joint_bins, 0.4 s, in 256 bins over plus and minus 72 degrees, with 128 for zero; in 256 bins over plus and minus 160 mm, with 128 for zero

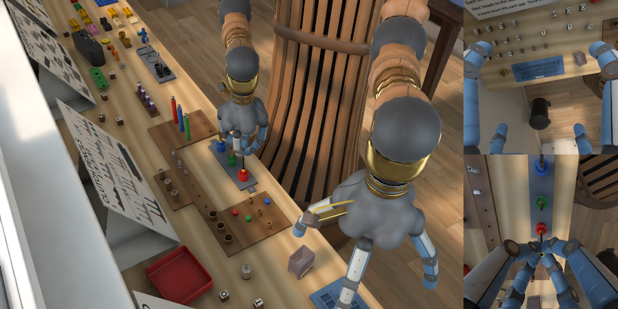R joints 9 5 -38 105 3 -108 -72, 509 -27 131, 0 0 -100, -19 98 0, 3, tips 0 -10 178, 12 1 178, 0 13 180, -11 -1 179. L joints 7 52 3 62 -2 -113 80, 849 359 360, 0 0 -100, 0 -100 0, 195, tips 0 110 179, 110 0 179, 0 -110 179, -110 0 179. Torso joints 510. Camera 1302 361 1020, -61 -33 -72, -45 89 -2

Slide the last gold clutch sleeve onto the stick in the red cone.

128 128 128 126 128 130 128 0 128 128 128 129 128 129 128 128 128 127 129 129 128 128 128 128 128 128 128 255 128 128 128 128 128 128 128 128 128 128 128 128 128
